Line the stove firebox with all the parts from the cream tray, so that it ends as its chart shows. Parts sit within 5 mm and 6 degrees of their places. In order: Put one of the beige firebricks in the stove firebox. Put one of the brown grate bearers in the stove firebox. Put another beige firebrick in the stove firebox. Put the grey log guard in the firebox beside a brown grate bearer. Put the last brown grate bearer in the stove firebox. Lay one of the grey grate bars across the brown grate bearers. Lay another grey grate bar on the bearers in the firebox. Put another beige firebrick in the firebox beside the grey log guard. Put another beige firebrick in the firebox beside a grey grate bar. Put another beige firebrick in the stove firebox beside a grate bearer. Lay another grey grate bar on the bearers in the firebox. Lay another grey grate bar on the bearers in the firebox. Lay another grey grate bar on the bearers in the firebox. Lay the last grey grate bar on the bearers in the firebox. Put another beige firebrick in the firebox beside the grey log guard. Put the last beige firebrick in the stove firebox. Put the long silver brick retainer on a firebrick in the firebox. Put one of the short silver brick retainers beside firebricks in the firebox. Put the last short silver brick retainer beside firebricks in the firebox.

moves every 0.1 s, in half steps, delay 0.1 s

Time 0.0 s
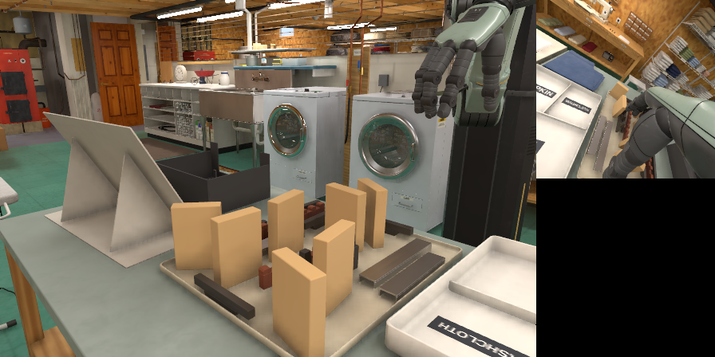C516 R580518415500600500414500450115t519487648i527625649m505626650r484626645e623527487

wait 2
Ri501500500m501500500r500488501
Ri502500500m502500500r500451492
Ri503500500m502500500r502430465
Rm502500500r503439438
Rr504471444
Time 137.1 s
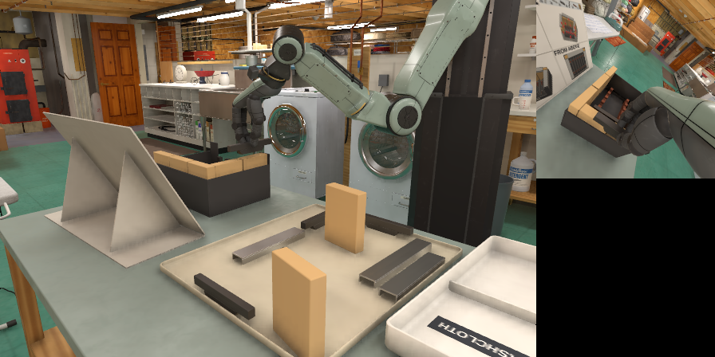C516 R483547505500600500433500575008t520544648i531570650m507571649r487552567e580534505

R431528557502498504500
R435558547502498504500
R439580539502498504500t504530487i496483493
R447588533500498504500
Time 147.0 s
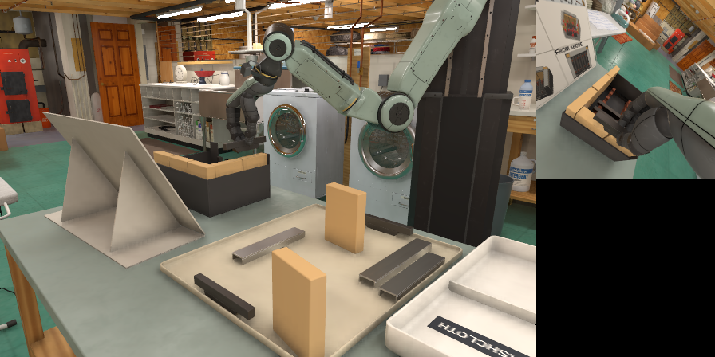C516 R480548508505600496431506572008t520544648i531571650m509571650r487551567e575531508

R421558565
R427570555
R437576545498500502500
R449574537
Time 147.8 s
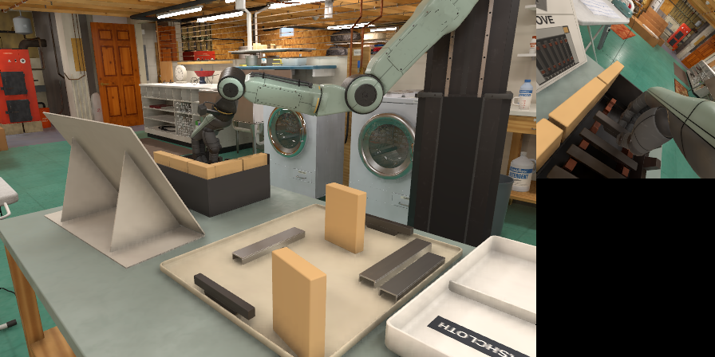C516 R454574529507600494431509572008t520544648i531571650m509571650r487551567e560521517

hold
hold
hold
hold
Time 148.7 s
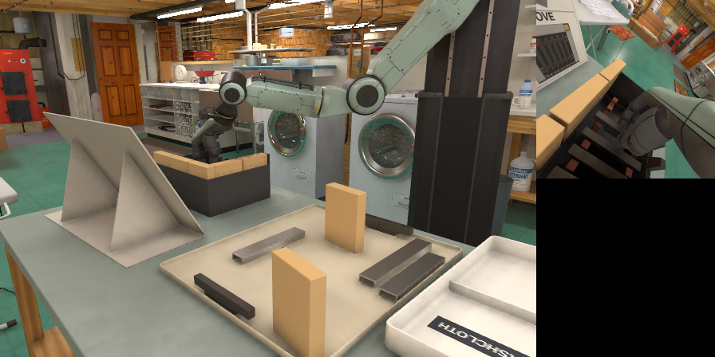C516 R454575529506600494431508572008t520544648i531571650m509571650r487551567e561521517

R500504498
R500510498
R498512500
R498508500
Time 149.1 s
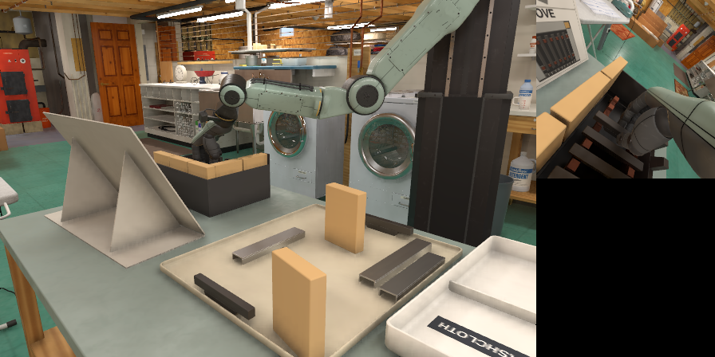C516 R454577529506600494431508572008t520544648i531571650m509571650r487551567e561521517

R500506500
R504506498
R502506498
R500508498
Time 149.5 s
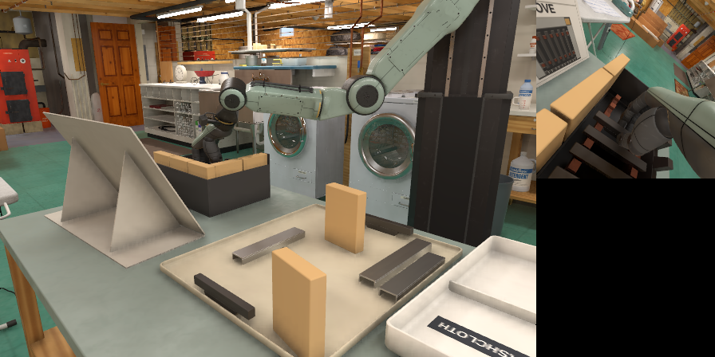C516 R454579529506600494431508572008t520544648i531571650m509571650r487551567e561521517

hold
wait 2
R500500500t502516494i499492497m499491496
Rt501500500i500499500m500499500
R500498500t500499500i500501500m500501500
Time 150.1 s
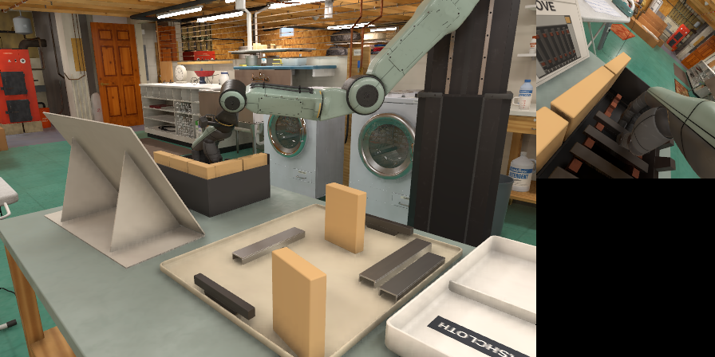C516 R453580529506600494431508572008t520544648i531571650m509571650r487551567e561521517

R500496500
Rt500499500i500501500m500501500
R500496500i500501500
R500492500t500496500i500504500m500503500
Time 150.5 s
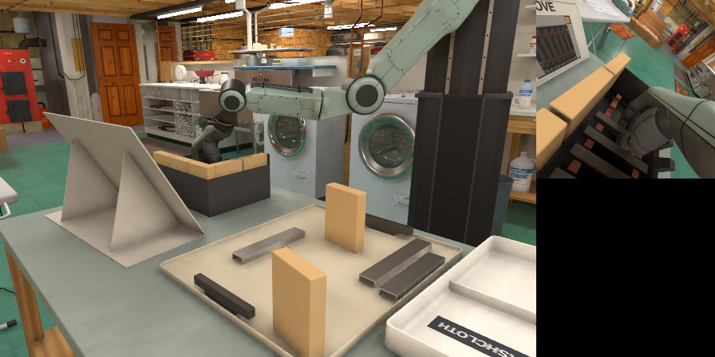C516 R453580529506600494431508572011t520542649i531573650m509573651r487551567e561521517

R502486500m500503499
R500480500t500496500i500502500
R502470498i500499500
R516450490498492500500m499500500r500498505
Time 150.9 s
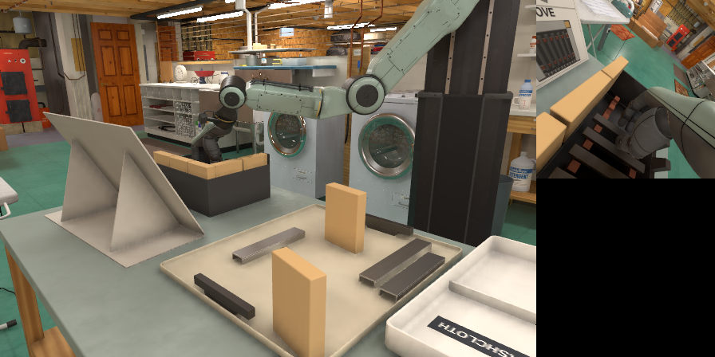C516 R453577529506600494431508572018t520539648i531576650m509576650r487551567e561521517

R530436479498484500500m499499500r500497507
R547434471500478498500r500497508
R557434463500472496500r500499507
R563438457498468496500r500501505
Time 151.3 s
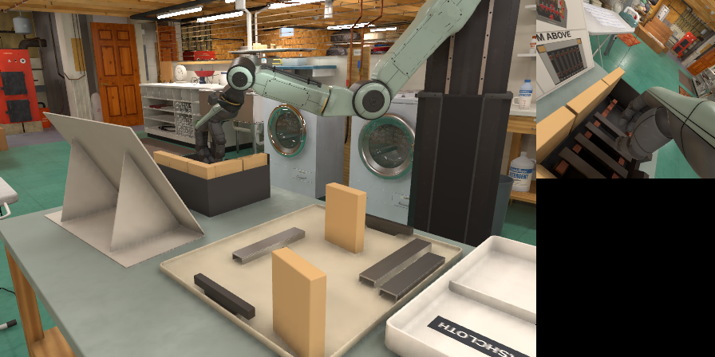C516 R459564525506600495423508564018t520538648i531575650m508575650r487548574e566526516

R575446447498464496500
R589456440498460496500r500501502
R599474430498456494500r500500501
R603492426498456494500
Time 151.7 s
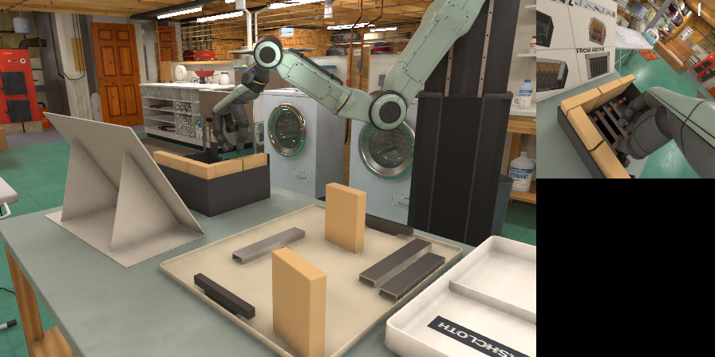C516 R476552513508600496409509541018t520538649i531575650m508575650r487549579e577533515

R605508422498456494500
R605520422498456494500
R605526422500458494500
R605530422500458496500
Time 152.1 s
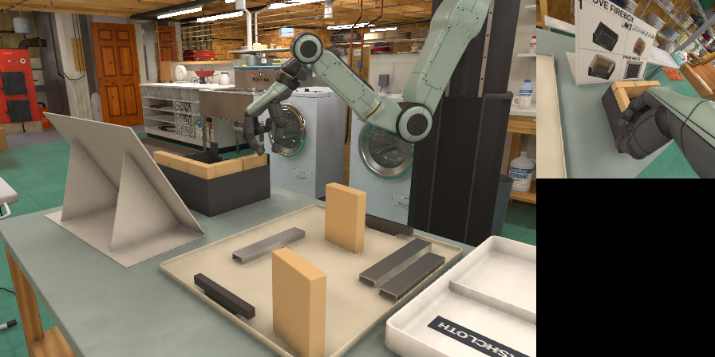C516 R500553497511599500401511508018t520538648i531575650m508575650r487549580e593541513

R605532422498458496500
R603534424498458494500
R603536426498458494500
R603538426498458496500
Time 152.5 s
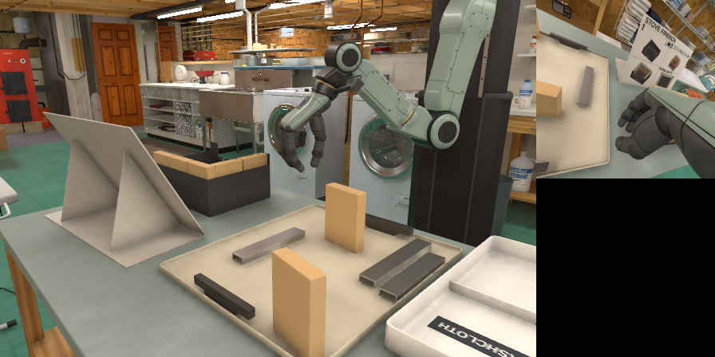C516 R523559480513599504404513477018t520538649i531575650m508575650r487549580e611545513

R603540426500460496500
R601542426500460496500
R597544428500460496500
R587544436498466496500
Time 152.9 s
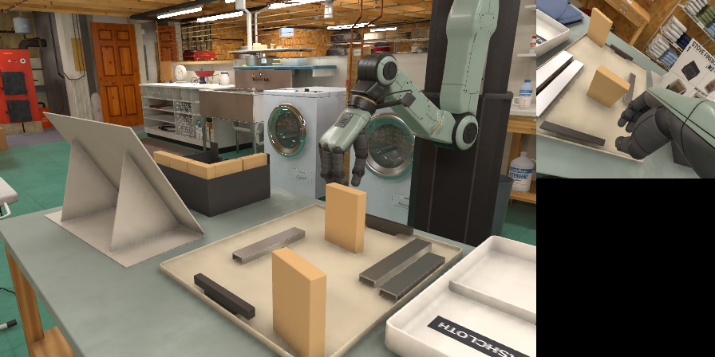C516 R546568464513599510416516449018t520538649i531575650m508575650r487549580e626547518

R561544455498476496500
R534540475498486498500
R516524490498494498500
R504508496
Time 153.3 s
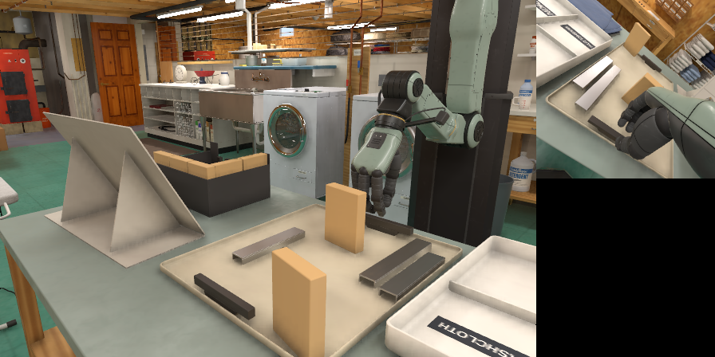C516 R560577454512599512427517434018t520538649i531575650m508575650r487549580e632547523

hold
hold
hold
R500502500
R500512500t500496500i500504500m500504500
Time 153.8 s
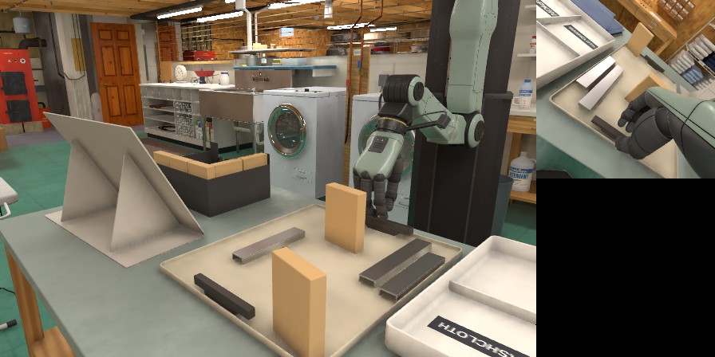C516 R560578453512599512428517433018t520538649i531575650m508575650r487549580e633547523

R502524500
R502528500
R500526500
R500516500
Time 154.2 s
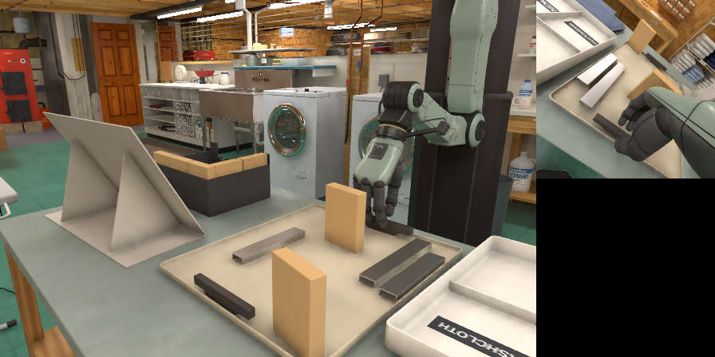C516 R560582453512599512428517433025t519534649i531579650m508579650r487549580e634547524

hold
hold
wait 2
R498498502t500504500i500495500m500497500
Rt500505500i500494500m500495500
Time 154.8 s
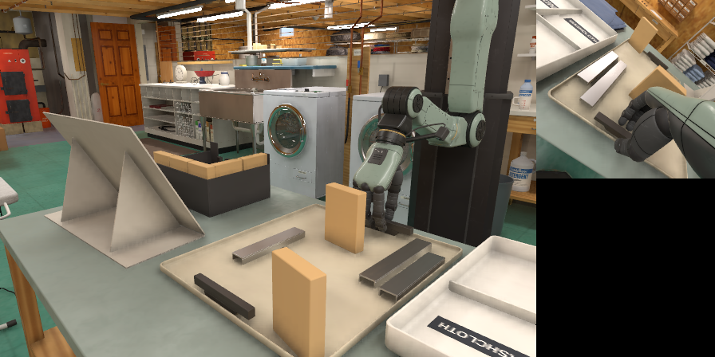C516 R560584453512599512428517433026t519534649i531579650m508579650r487549580e634547525

Rt500505500i500494500m500495500
Rt500504500i499493500m500495500
Rt500504500i500494500m500495500
Rt500504500i500498499m500495500
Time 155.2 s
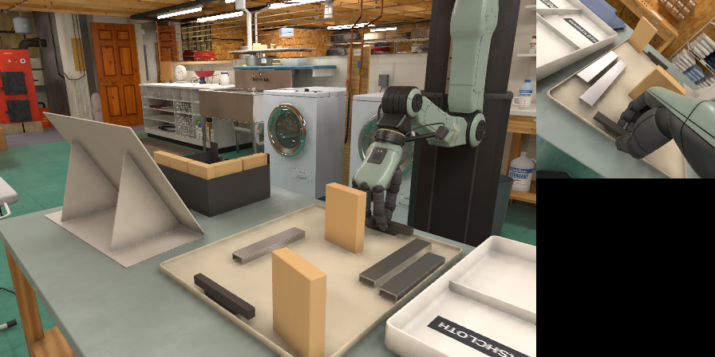C516 R560584453512599512428517433015t520539649i531572651m508574650r487549580e634547524

Rt500499500m500495500
Rt501507498i499494498m500497498
Rt502519494i498487497m499492496r500500497
Rt503531488i497483495m499488493r500500496
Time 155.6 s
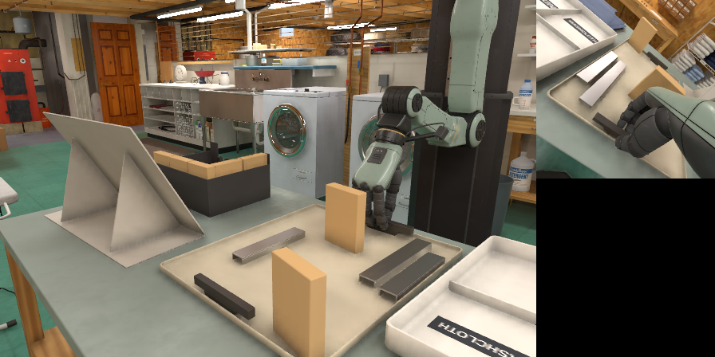C516 R560584453512599512428517433012t520539649i531570650m508570650r487549580e634547524

Rt504533486i496483493m499487493
Rt504533486i496482493m499486493r500500497
R500498500t504532487r500500497
R500496500t504531487m498485493r500500497
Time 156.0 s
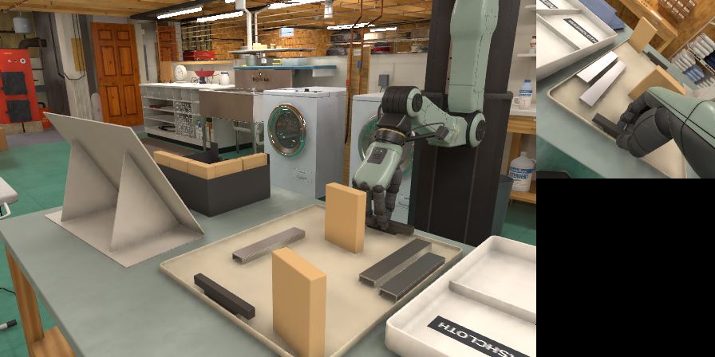C516 R560584453512599512428517433008t519542648i531568650m509570649r487549575e634547524

R500488500r500500497
R500478500r500501497
R500466500
R500460500t505531487r500501497
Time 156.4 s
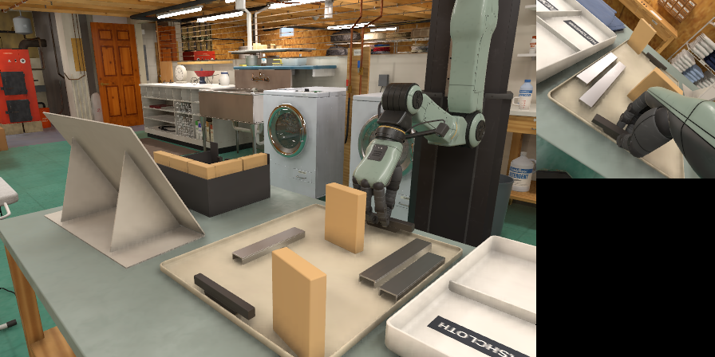C516 R560582453512599512428517433008t519542648i531568651m507570650r487549572e634547524

R500472500
hold
Rr499502498
hold
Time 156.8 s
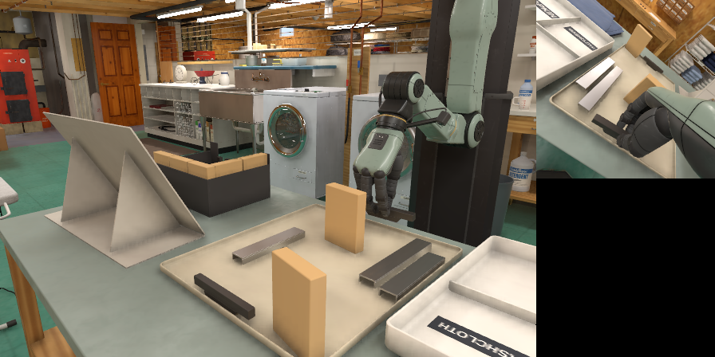C516 R560576453512599512428517433008t519542648i531568651m507570650r487550569e632547523

R498494502
R486476510500506500500
R470458521500512500500
R443448543500522500500
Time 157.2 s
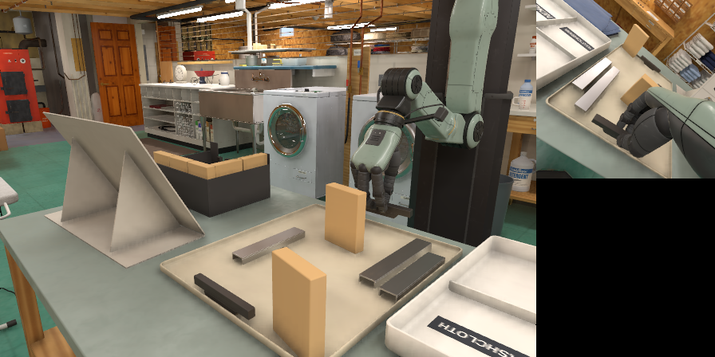C516 R558573455513599511426517435008t519542648i531568651m507570650r486552567e632547522

R421448563498532500500
R409448572498538500500
R403450576500540502500
R401454576500542502500
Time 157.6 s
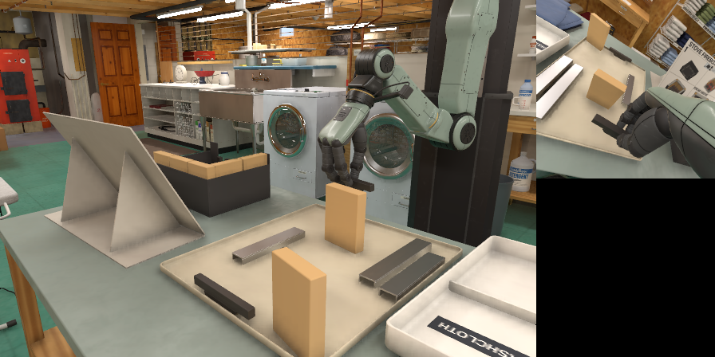C516 R540562469515599506412516455008t519542648i531568651m507570650r486552567e623547517

R401458578500542502500
R399462578502540502500
R397466578502542504500
R397468578500542504500
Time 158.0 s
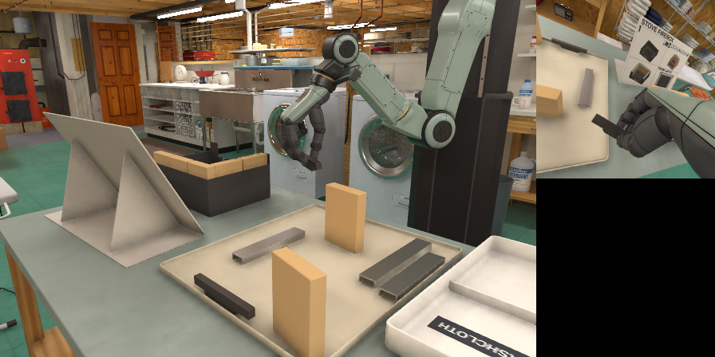C516 R518553485515599500402515485008t519542648i531568651m507570650r486552567e607544513

R397470576500542504500
R395474576502542506500
R393478578502542506500
R393488578502542506500
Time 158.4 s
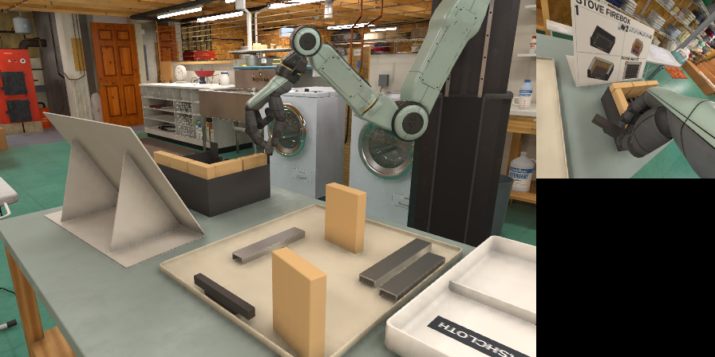C516 R494548502512599495402513516008t519542648i531568651m507570650r486552567e589539514

R395500578502544506500t506531487i496481492
R397518572502544508500
R401532566504542508500
R411546556504538508500
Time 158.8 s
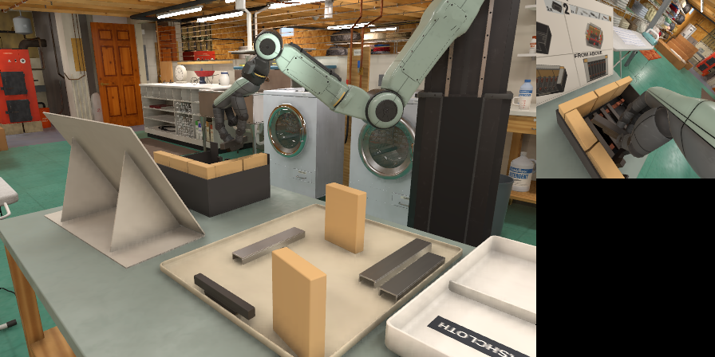C516 R471550519507599492413510547008t519542648i532568651m507570650r486552567e573531516

R421554547504534508500
R433560543504530506500
R443562541504526506500
R455564535504522506500
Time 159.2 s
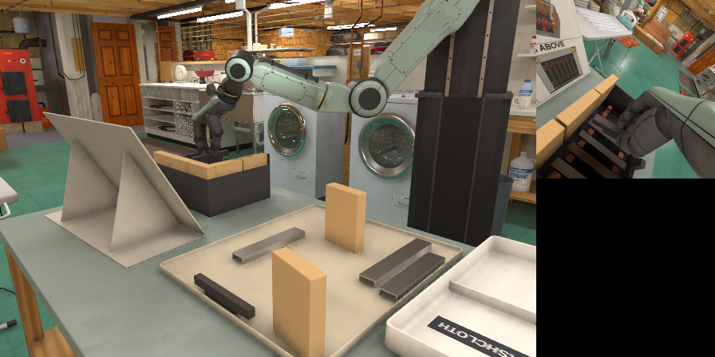C516 R454563530503600493427507568008t519542648i532568651m507570650r486552567e563523518

R472560524502516506500
R486546512502510504500
R496524502
hold
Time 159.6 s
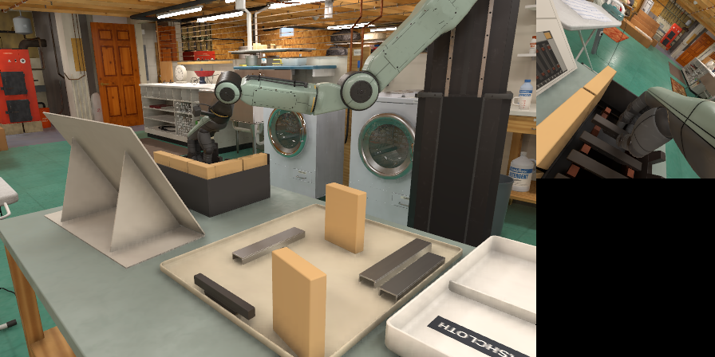C516 R448575535500600494434505575008t519542648i532568651m507570650r486552567e558519519

R502498498
hold
R500500500
R500504500504502500500
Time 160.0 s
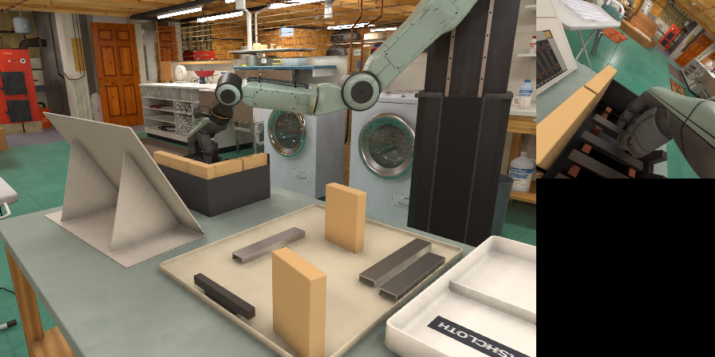C516 R448575534500600494434504575008t519542648i532568651m507570650r486552567e558519519

R502508502506502500500
R500510500
R500510500500502500500t506531487i495480491
R502506500
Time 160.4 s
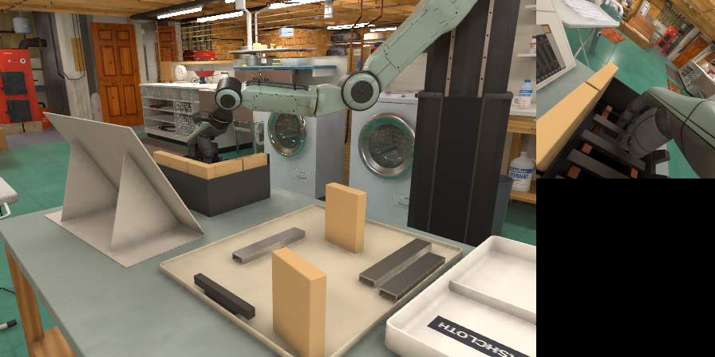C516 R448577535500600497435502576008t519542648i532568651m507570650r486552567e558519518

R502504498
R502508498
R502508500
R502504500
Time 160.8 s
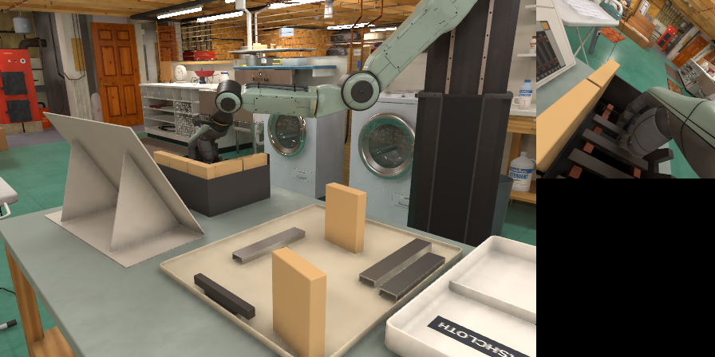C516 R448579535500600496436502576008t519542648i533567650m507570650r486552567e558519518

hold
hold
R502500498t504521493i496487495m500490495
R502498498t501505499i499497499m500497499
Rt500499500i500501500m500501500
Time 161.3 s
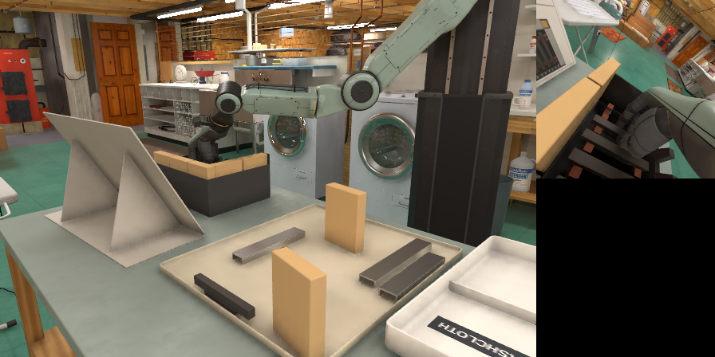C516 R448580535500600496436502577008t519542648i533568650m508570650r486552567e558519518

R502496496
Rt500499500
Rt500498500i500500499m500500499
R502494498t500495500i500502499m499503499
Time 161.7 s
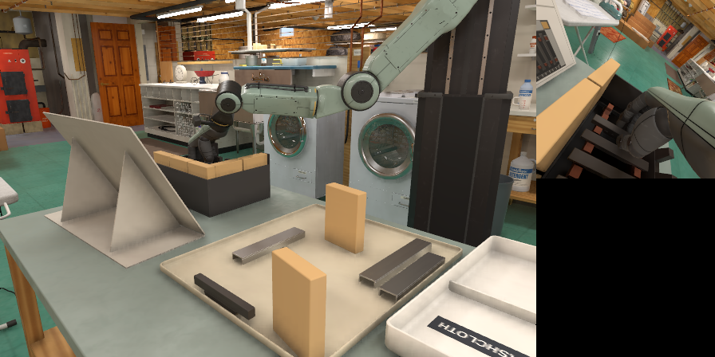C516 R448579534500600496436502577011t519541648i533570651m508572651r486552567e558519518

R502488498t500493500i500503499m499504499
R502480498i500503500
R504472496500498500500t500494500m501500500
R508456484502494500500m501499500r500500501
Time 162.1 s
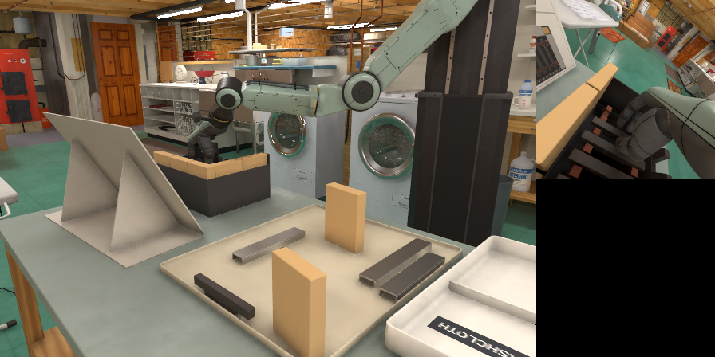C516 R448576534499600496435502576020t519536648i533573650m507576649r486552567e558519518

R511442466502488500500t501502500i499502500r500498505
R519434438502476502500i498501500r500499506
R527430414502468502500t500503501r500499506
R532432401504464502500t500502501r501499506
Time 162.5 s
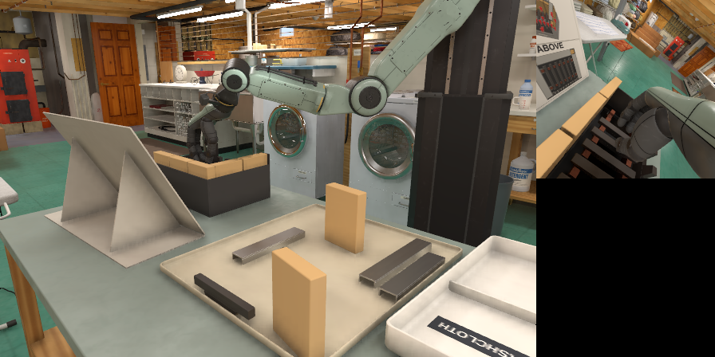C516 R452563524498600498426500567020t519536648i532575650m508575649r486550572e562522515

R530438395504462502500r501499505
R528454388502462502500r501498505
R526472382502462502500r500499503
R524490378502460502500
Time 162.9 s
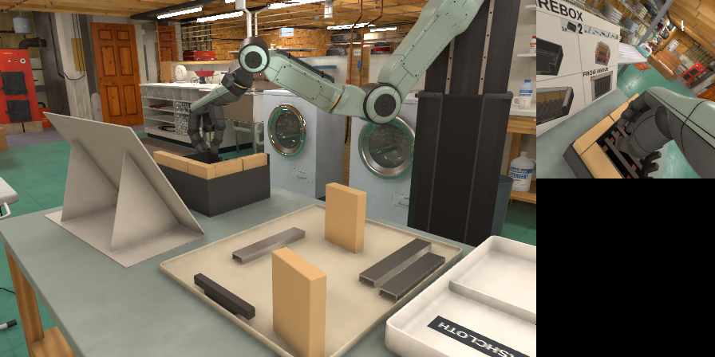C516 R459551500496600500410496543018t519538649i531575650m508575649r487549579e568527508

R524502376502460502500
R522512378500462504500
R522520378500464504500
R520524380500464504500
